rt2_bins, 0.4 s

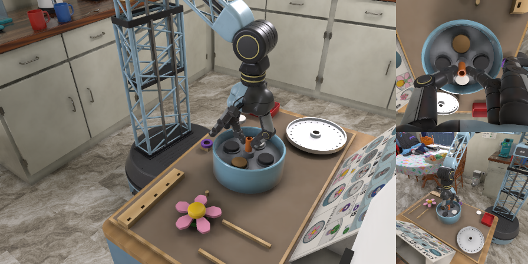R 757 -349 123, 0 -1 -100, -100 -9 0, 12, tips 0 -19 175, 30 103 173, 0 16 178, -30 95 176. Camera 1179 -950 666, -59 57 -58, 71 70 -4

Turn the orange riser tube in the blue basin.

0 128 128 132 128 128 128 254 128 128 128 128 128 128 128 128 128 128 128 128
